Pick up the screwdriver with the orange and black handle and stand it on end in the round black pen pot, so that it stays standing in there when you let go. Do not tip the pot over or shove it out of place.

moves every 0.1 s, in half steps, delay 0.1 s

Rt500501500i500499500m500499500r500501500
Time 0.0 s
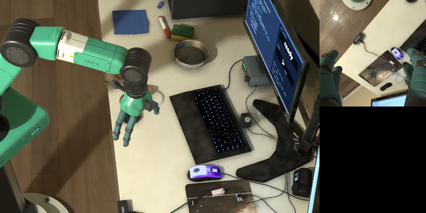C551 R490820488500600500560500580126t518426647i518574647m482574647r482426647e416751501

R499504511500506500500t500512500i500488500m500488500r500512500
R499508527500516500500
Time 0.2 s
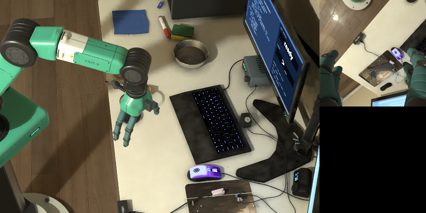C551 R490820488500600500560500580126t518427647i518573647m482573647r482427647e416751501

R500518560500532500500t500511499i500489499m500489499r500511499
R500530596500548500500t500507499i500490499m500490499r500510499
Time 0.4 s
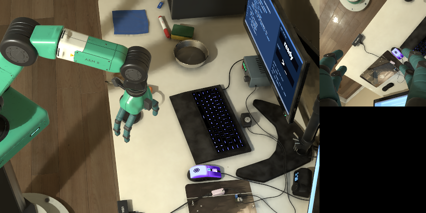C551 R490821491500600500565500576109t518437647i518562647m482562647r482437647e415751502

R499542623500560500500t500506500i500489500m500489500r500511500
R499548631500566500500t500505500i500488500m500488500r500512500
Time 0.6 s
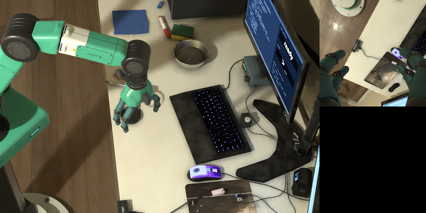C551 R490823498500600500575500567103t518440646i518559647m482559647r482441647e415750506

R501550630500568500500t500506500i500488500m500488500r500512500
R499552629502570499500t500507500i500488500m500488500r500512500
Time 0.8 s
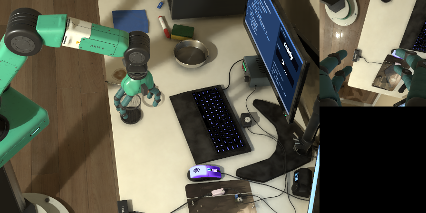C551 R490829515500600500590500543089t518445647i518550647m482550647r482450647e416751511

R499554631502570499500t500508500i500488500m500488500r500512500
R497558632502570499500t500509500i500495500m500495500r500505500
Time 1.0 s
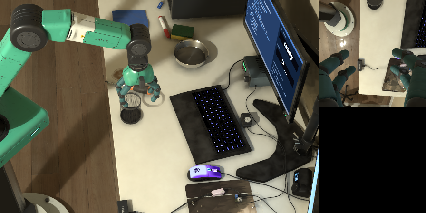C551 R490834528500600500598500520078t518449646i518543647m482543647r482457647e417752516

R501560629500568500500t500509500i500495500m500495500r500505500
R503564630500570500500t500509500i500497500m500497500r500503500
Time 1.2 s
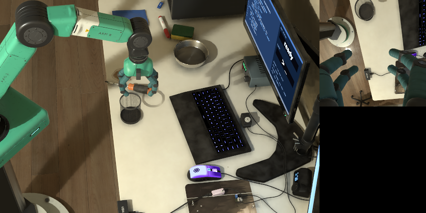C551 R489840541500600500600500497068t518455646i518539647m482539647r482461647e419754522

R501570629502572499500t500500501i500499500m500499500r500501500
R496576626502574499500t500509499i500485497m500485497r500515497
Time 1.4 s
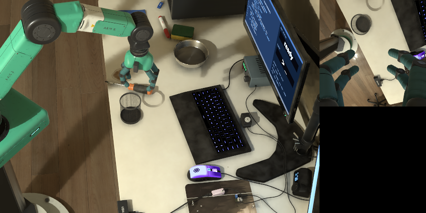C551 R490847554499600499596500473061t518460647i518537647m482537647r482463647e422757529

R493574616501574498500t500505500i500499500m500499500r500501500
R496574611501574498500t500514498i500483497m500483497r500517497
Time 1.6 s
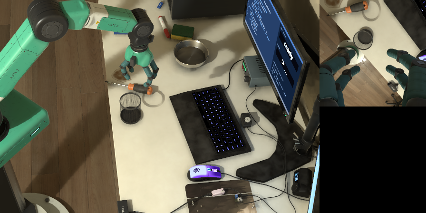C551 R489854566500600500586500450053t518462647i518531646m482531646r482469646e425761536

R500572604502574499500t500500501i500506501m500506501r500494501
R502570595502574499500t500498500
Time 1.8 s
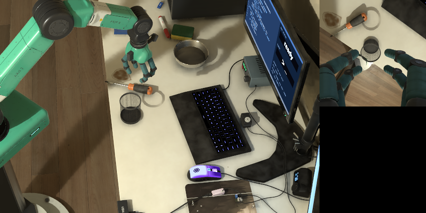C551 R489860575500600500575500434048t518467646i518530646m482530646r482470646e428766543

R502570587500576500500
R500572583500576500500t500498500
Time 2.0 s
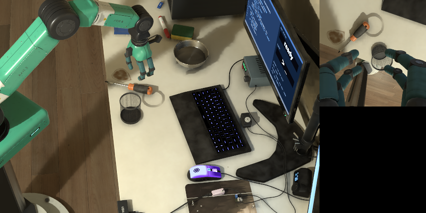C551 R489869587500600500550500414051t518466647i518533646m482533646r482467646e430772549

R502572572502574499500
R500568560501572498500
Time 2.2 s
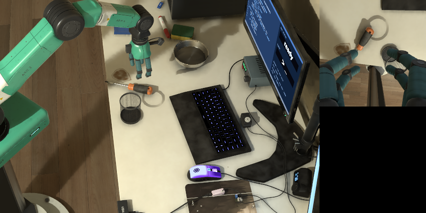C551 R489876595500600499526500404055t518465646i518535646m482535646r482465646e433779555

R498564546501568498500
R497558532500560500500
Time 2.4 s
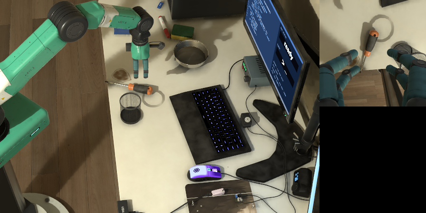C551 R489881599500600500508500400055t518464647i518535646m482535646r482465646e434785560

R497552519500540500500
R499544511
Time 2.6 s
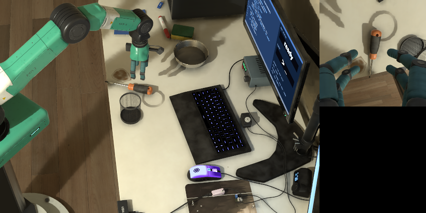C551 R489889604500600500482500402055t518464647i518535646m482535646r482465646e435790563

R500528506502504499500
hold
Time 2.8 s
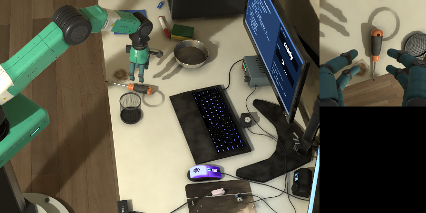C551 R488893605500600499478499402055t518464647i518535646m482535646r482465646e436793564

hold
hold
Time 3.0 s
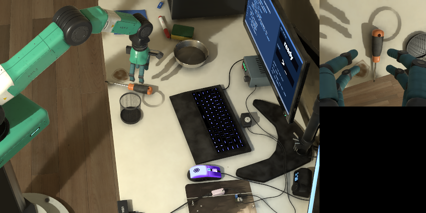C551 R489893605500600500478500402055t518464647i518535646m482535646r482465646e436794564

R500500500
R501502498
R503508489500504500500
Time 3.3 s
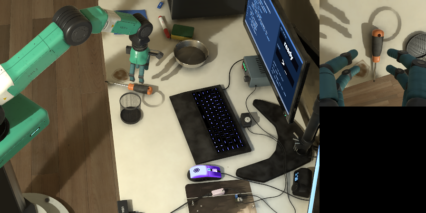C551 R489893605500600500478500402055t518464647i518535646m482535646r482465646e436794564

R505518482500508500500
R507538481500512500500
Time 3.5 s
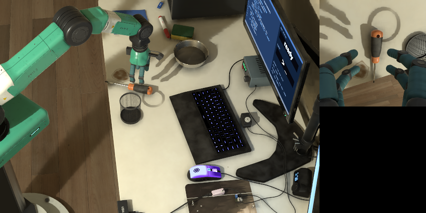C551 R489894603500600500476500403055t518464647i518535646m482535646r482465646e437794564

R506554486500510500500
R506564490
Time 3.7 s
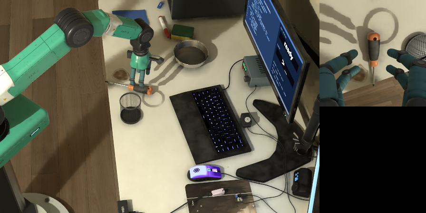C551 R490899602500600500473500404055t518464647i518535646m482535646r482465646e438795563

R504560493500502500500
R503554497
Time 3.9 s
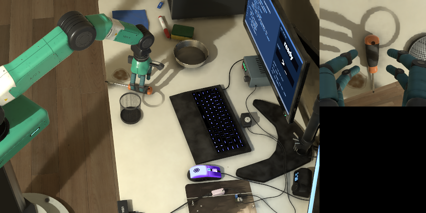C551 R490903601500600500471500404055t518464647i518535646m482535646r482465646e439799564

R502542501
R501530504
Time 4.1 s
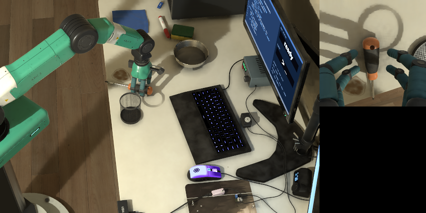C551 R490910601500600500471500404055t518464647i518535646m482535646r482465646e441802564

R499518502
hold
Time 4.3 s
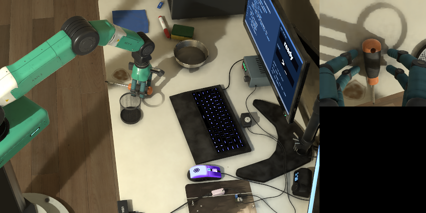C551 R491913601500600500471500404055t518464647i518535646m482535646r482465646e441805565

hold
hold
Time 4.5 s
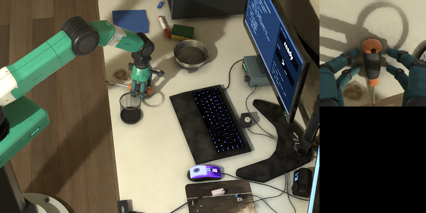C551 R490913601500600500471500404055t518464647i518535646m482535646r482465646e442806565

Rt500505500i500495500m500495500r500505500
hold
Rt500505500
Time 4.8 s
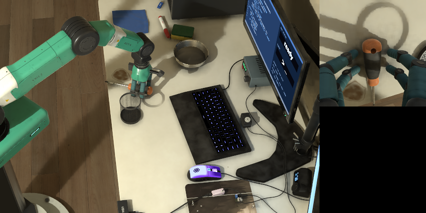C551 R490913601500600500471500404051t518467647i518534646m482534646r482466646e442805565

Rt500505500i500495500m500495500r500505500
Rt500505500i500495500m500495500r500505500
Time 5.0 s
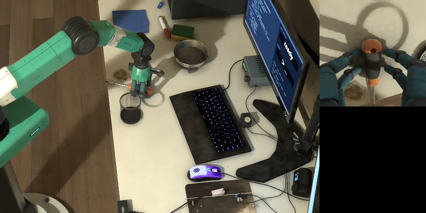C551 R490913601500600500471500404046t518470647i518531646m482531646r482469646e441805565

Rt500505500
Rt500505500i500496500m500496500r500504500
